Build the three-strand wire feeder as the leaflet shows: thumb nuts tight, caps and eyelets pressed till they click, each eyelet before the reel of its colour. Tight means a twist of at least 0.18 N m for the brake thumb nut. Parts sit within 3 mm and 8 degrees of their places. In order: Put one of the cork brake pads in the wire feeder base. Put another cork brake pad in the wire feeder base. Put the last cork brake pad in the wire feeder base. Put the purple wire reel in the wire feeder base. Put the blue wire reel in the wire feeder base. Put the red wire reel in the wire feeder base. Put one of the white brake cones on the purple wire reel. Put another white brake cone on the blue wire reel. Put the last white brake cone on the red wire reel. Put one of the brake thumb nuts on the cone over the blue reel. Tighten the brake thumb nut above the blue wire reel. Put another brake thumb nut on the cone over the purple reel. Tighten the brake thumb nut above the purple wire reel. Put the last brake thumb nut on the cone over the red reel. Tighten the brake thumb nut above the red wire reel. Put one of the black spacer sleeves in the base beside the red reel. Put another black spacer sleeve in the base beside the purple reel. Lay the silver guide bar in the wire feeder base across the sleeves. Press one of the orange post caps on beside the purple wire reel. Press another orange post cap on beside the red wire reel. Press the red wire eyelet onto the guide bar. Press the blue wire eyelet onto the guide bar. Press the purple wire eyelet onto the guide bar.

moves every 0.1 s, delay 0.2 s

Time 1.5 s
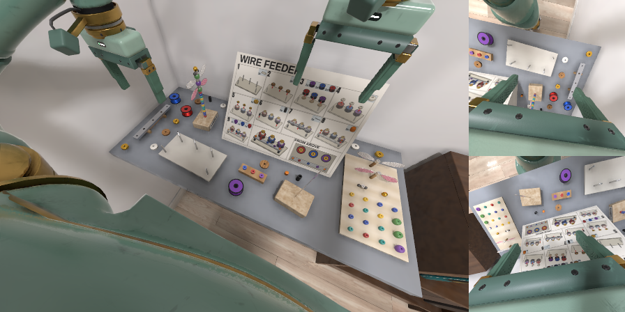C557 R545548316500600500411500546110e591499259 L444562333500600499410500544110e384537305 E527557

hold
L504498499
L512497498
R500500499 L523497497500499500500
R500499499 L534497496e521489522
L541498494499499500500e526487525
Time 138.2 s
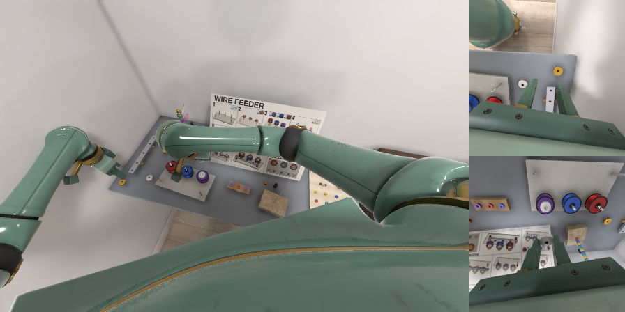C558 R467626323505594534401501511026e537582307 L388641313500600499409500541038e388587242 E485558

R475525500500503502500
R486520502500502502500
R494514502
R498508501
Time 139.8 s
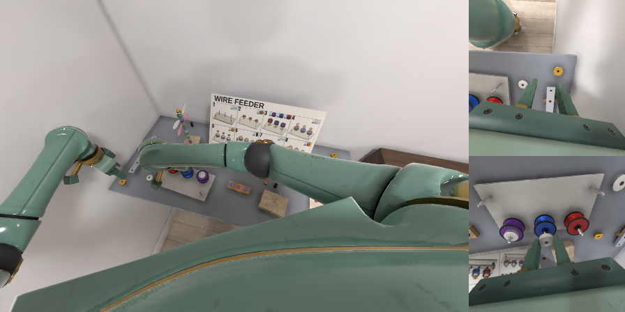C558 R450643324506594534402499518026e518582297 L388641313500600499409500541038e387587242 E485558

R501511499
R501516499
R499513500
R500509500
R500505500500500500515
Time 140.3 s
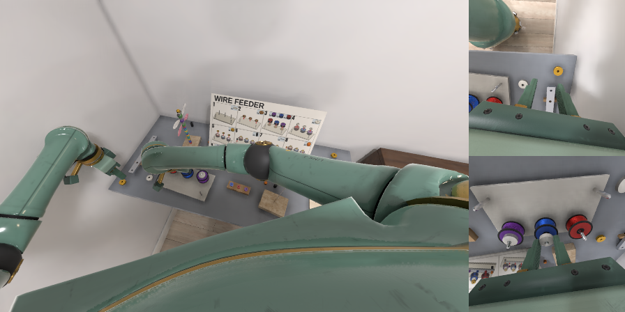C558 R450647324506594534402500519026e518583296 L388641313500600499409500541038e388587241 E485558

R500502500499500500512
hold
hold
hold
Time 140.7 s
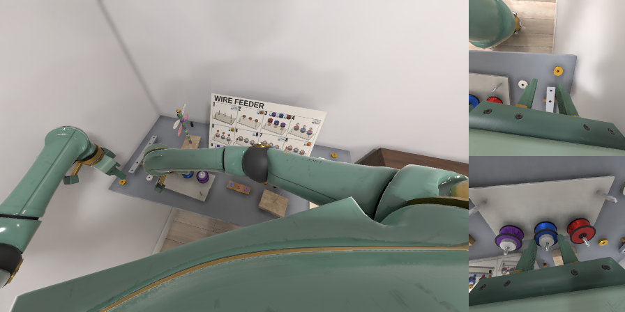C558 R450649324506594534402500518038e517583295 L388641313500600499409500541038e388587242 E485558

hold
R501491501 L504498501500500500506
R501483501 L510498503
R504482503499500500500 L519506505
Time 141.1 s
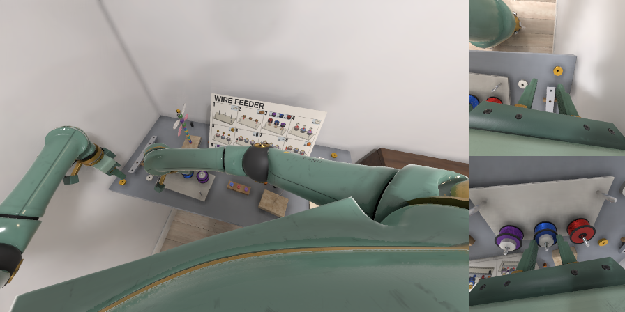C558 R450649324506594533402500518038e517583295 L388641313500600499409500541039e388587242 E485558

R509486506497501500500e510496512 L526515506
R517490517495502501500e516495516 L531519507
R526494528493503501500e523496518 L532520507
R531498529491503502500 L527520507
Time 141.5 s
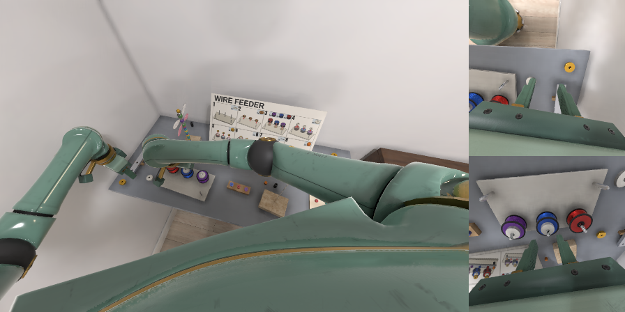C558 R452642326506595531402500519038e520582299 L397644316500600499409500541044e391589244 E485558

R533500522492502502500 L520520505
R534499508493501501500 L511516503
R535498492493500501500 L503511500
R539499479492499501500 L501506499
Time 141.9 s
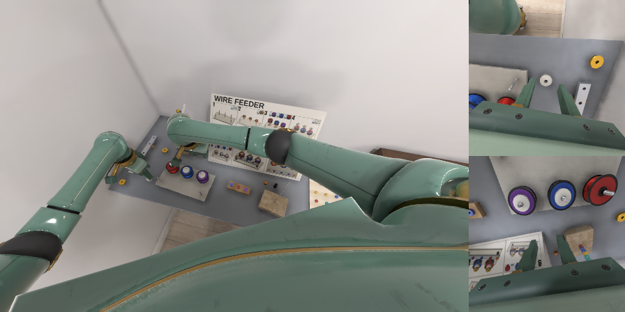C558 R466641337504598519403500523038e532582305 L408653318500600499409500541044e398594247 E485558

R542502472491498501500
R539503472491498501500
R532502475492498501500
R522501482494498500500
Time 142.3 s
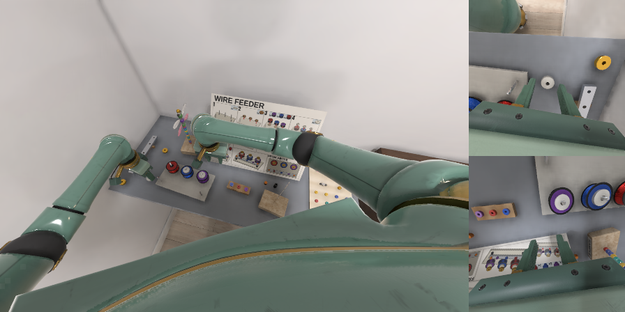C558 R481641330502600509402500521038e551587307 L408656318500600499409500541044e399594248 E485558

R514501487496499500500
R506500493
R502500497
hold
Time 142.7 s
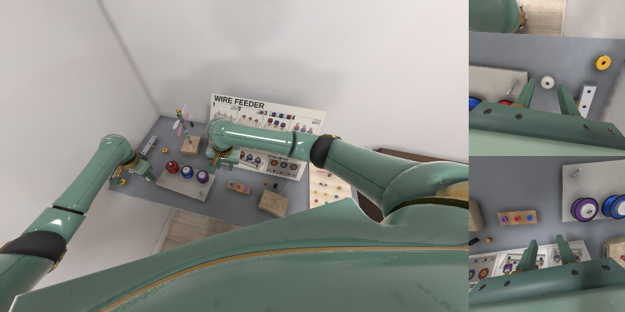C558 R491641321500600501402500519038e563588306 L408656318500600499409500541044e399594248 E485558

hold
L499505500
L498510501
L499511501
L500508500
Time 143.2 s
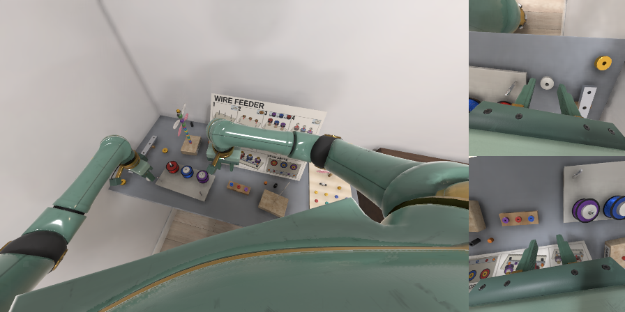C558 R491641321500600500402500519038e563588306 L408657319500600499409500541044e399595248 E485558

L501505499
hold
L500500500
L500499500500500500460
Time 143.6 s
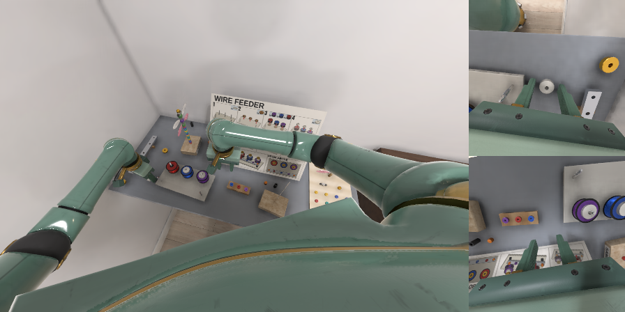C558 R491641321500600500402500519038e563588306 L408661319500600499409500541044e401595248 E485558

L500499500500500500460
L500500500500500500460
hold
L500498500
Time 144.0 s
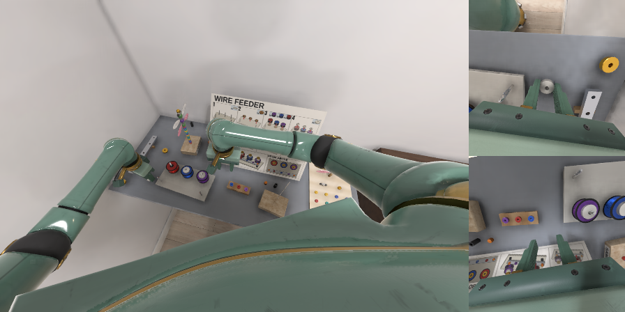C558 R491641321500600500402500519038e563588306 L407661319500600499409500541027e401595248 E485558

L501493500
L502486500
L508479502
L514476505
L525476509500500500500
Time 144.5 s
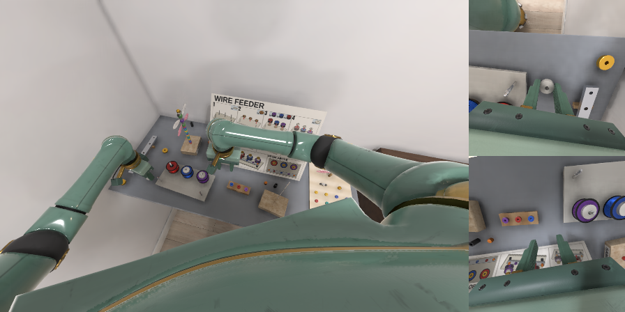C558 R491641321500600500402500519038e563588306 L408656319500600499409500541027e400595248 E485558

L535478513
L538479514
L536480513
L530484511
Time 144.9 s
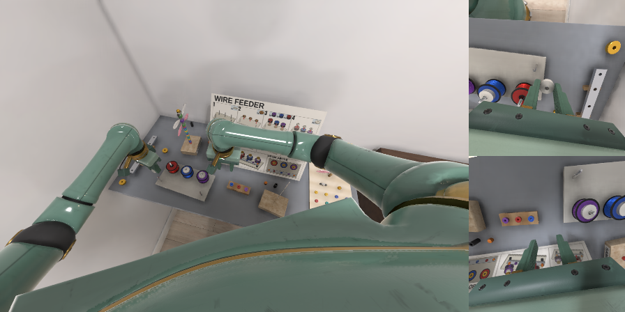C558 R491641321500600500402500519038e563588306 L420646323500600500409500541027e402594252 E485558

L524489509
L515496506
L508502503
L503503501
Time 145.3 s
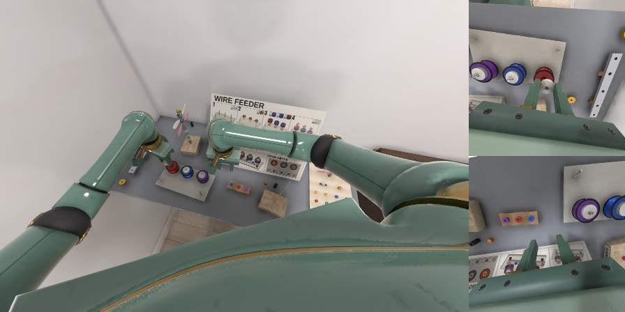C558 R491641321500600500402500519038e563588306 L431641328500600500409500541027e408592260 E485558

hold
hold
hold
L500501499
L499502498
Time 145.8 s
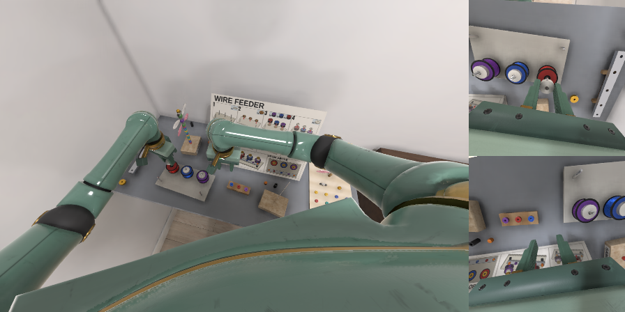C558 R491641321500600500402500519038e563588306 L434641329500600499409500541027e410593261 E485558

L499502499
L499502500
L500503500
L500503499
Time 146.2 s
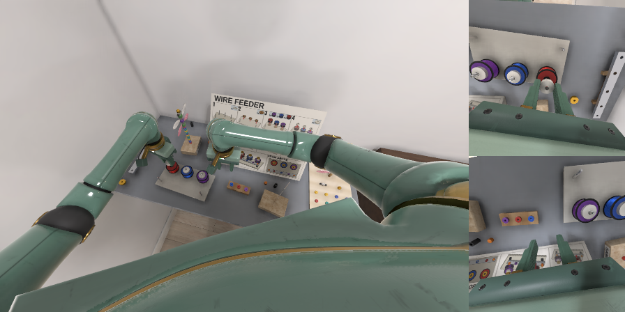C558 R491641321500600500402500519038e563588306 L433642328500600499409500541027e410593261 E485558

hold
hold
hold
L501504500
L501509500
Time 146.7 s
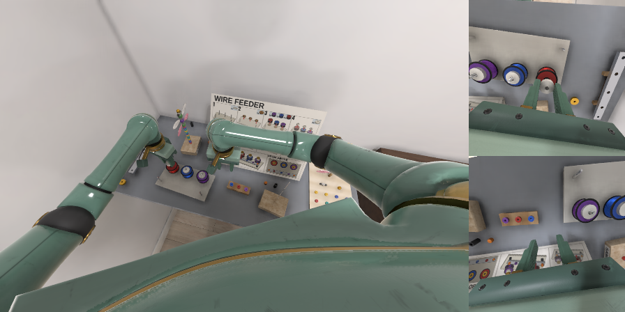C558 R491641321500600500402500519038e563588306 L433643328500600500409500541027e410593260 E485558

L501511500
L500510501
L500507501
L500506500500500500515
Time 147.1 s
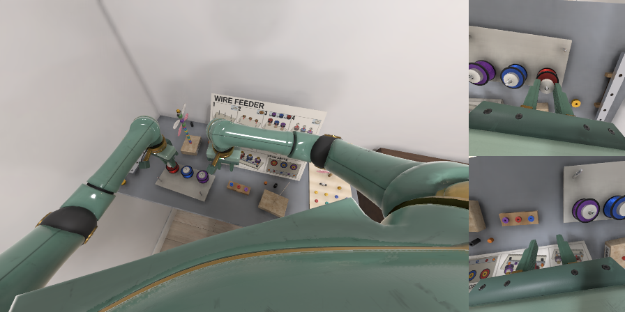C558 R491641321500600500402500519038e563588306 L433646328500600499409500541027e411594260 E485558

L500503500500500500511
hold
hold
hold
